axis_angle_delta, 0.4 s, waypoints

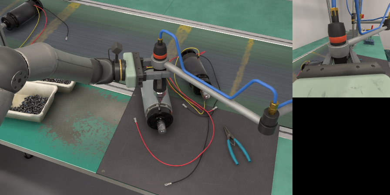R 724 -257 276, 50 -86 -7, -87 -50 0, 47. Base. Camera -70 -536 975, 66 28 -70, 38 -93 -2

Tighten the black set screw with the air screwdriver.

position: 0.0 0.0 -0.4; rotation: 0.43 -0.55 -0.72 0.6; gripper: 4.1
base: 0.0 0.0 0.0
